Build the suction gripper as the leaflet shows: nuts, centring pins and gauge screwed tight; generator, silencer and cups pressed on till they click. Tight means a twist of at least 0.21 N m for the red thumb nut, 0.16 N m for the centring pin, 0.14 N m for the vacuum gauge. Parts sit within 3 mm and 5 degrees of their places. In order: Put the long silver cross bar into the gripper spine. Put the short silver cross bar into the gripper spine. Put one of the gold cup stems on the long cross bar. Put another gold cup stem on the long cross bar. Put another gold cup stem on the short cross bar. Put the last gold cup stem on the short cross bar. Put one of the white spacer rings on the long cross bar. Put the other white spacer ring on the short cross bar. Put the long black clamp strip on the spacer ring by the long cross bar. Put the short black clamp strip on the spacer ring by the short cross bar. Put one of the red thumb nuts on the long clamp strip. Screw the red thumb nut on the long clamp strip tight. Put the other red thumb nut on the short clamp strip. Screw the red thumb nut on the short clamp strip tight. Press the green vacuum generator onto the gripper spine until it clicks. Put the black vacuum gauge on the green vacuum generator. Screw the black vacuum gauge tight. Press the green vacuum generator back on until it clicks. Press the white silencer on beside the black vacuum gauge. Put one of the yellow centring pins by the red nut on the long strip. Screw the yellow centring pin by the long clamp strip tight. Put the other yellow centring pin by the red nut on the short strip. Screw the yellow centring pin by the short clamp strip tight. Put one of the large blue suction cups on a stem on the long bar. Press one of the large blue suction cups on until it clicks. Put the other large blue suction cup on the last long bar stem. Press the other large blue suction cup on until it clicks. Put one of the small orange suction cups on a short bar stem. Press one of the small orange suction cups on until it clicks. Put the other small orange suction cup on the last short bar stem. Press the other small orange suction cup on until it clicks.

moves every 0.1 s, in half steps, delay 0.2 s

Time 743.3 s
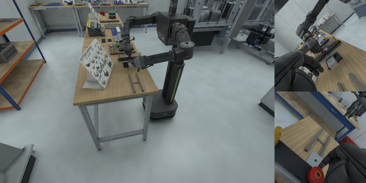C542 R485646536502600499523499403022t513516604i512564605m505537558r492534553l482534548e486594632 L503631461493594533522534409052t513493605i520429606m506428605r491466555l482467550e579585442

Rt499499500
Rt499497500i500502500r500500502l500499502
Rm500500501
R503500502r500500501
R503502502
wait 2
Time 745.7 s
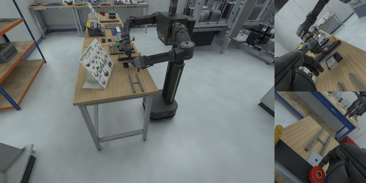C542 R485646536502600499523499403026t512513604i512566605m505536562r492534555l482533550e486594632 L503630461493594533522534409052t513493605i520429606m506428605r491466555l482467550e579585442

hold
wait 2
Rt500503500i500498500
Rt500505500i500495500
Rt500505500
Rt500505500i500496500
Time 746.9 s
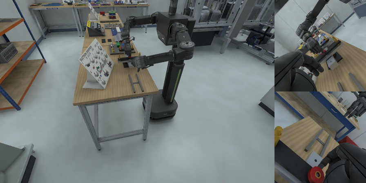C542 R485646536502600499523499403016t512520605i512561605m505536562r492534555l482533550e486594632 L503630461493594533522534409052t513493605i520429606m506428605r491466555l482467550e579585442

Rt501511497i502487497m500500497r500500497l501500498
Rt501513497i502486497
Rt501514496i502486496m500500497l500500498
Ri501486497m500500497r500500498l500500498
Rr500500498
Rm500500497r500500498l500500498
hold
Rm500500497r500500498l500501498
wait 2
Rm500501499r500501498l500501499
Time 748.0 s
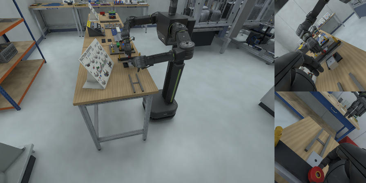C542 R485646536502600499523498403014t512521604i512559605m506537554r492534549l482534544e486594632 L503630461493594533522534409052t513493605i520429606m506428605r491466555l482467550e579585442

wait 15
R502498501500506500500
R502498501500520500500
R502498501500530500500
R500498503501538498500
R502498504501538498500
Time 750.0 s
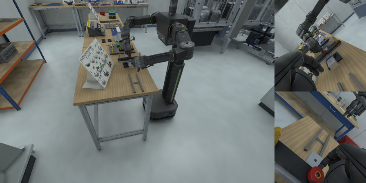C542 R485646536502600499517499402015t512520604i512559605m505538553r492535548l482535543e486593633 L503630461493594533522534409052t513493605i520429606m506428605r491466555l482467550e579585442

R500498503503540500500
R500500503502540501500t506514497r500501499l500500499
R503498502500540500500
R505498504500538500500t507512497i501489497m500500499
R505498504500538500500t508514497i502488497r500501500
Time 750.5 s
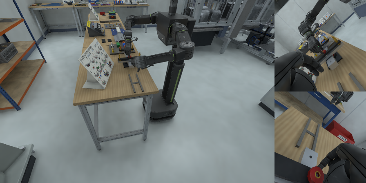C542 R484646536503600500489500401014t509521604i513558605m505538553r492535547l482535543e486592634 L502631461493594533522534409052t513493605i520429606m506428605r491466555l482467550e579585442

R503498502502538501500i501488497
R503498502500540500500t510514497
R503498502500540500500
R503498502500540500500
R503500502501540498500
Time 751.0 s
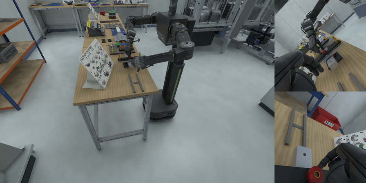C542 R485646536502600499461500408015t509521604i513559605m506538552r492536547l482535542e486594633 L503630461493594533522534409052t513493605i520429606m506428605r491466555l482467550e579585442

R503500502503540500500
R504500501503540500500
R504498501502538501500t510513496
R504498501500532500500
hold
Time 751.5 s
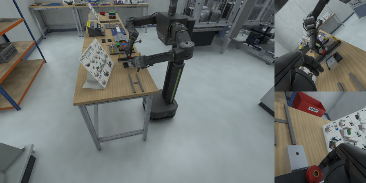C542 R484646537502600499436501423013t509522604i512558605m506537552r492536547l482535542e486597630 L502630461493594533522534409052t513493605i520429606m506428605r491466555l482467550e579585442

hold
hold
hold
R507498498500510500500
R505498496501528498500
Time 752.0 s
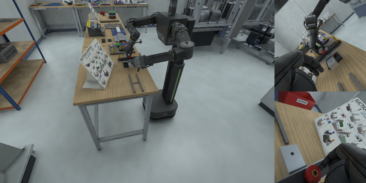C542 R484646537502600499428501431012t509523604i512556605m506537552r492536547l482535542e486598629 L502630461493594533522534409052t513493605i520429606m506428605r491466555l482467550e579585442

R505498496501544498500
R505498496503554500500
R506498499503558500500i501493498
R503498500503560500500
R503498500503564500500i501493498
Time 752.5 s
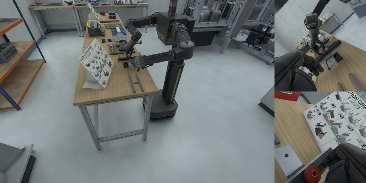C542 R483646537503600499411502455010t507524603i513555604m506537552r492536547l482535542e485593622 L502630462493594533522534409052t513493605i520429606m506428605r491466555l482467550e579585442

R502496497503566500500t512511498
R502496497503570500500t506511498i501491498
R502496497503574500500
R501496498503576500500
R503496500503578500500t509510499i501492498
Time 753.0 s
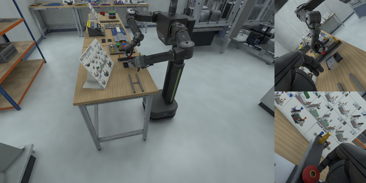C542 R484646538503600498400503503003t504528602i513551604m506537552r492536547l482535542e487569604 L503630462493594533522534409052t513493605i520429606m506428605r491466555l482467550e579585442

R504494501503578500500t510509499i501492498
R503496502504578498500t510508499
R503496500503558500500t510508499i501492498
R500496497503534500500t510508499
Rt510507499i501493498
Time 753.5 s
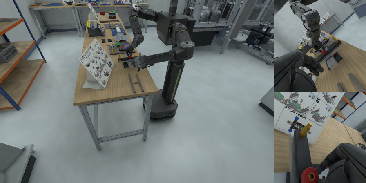C542 R484646539502600499416502555000t503533601i514547603m506537552r492536547l482535542e495559588 L503630461492594533522534409052t513493605i520429606m506428605r491466555l482467550e579585442

Rt510506499i502491497
hold
R502500501500500500500
Rt508498501i500497498m500500502r500500501l500500501
Rt507487504i499508501m500499506r500498503l500499502
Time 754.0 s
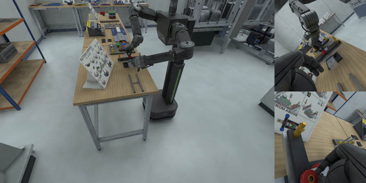C542 R484645540502600500420502560000t506539600i515545604m506537552r492536547l482535542e496558586 L503630461493594533522534409052t513493605i520429606m506428605r491466555l482467550e579585442

Rt505477504i498517502r500497505l500499505
Rt505475504i498518502m500500507r500498506l501498506
Rt507472504m500500505
Rt510472503m500500504r500501503l501499503
Rt512470503r500500502
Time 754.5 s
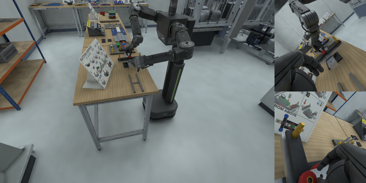C542 R483645540501600500420501560005t505532601i513562605m506537560r492533553l482533549e496557587 L502630462493594533522534409052t513493605i520429606m506428605r491466555l482467550e579585442

Rt513468503l500500501
Rt514466502
R510500487t514464501
Rt514464500
Rt516463499
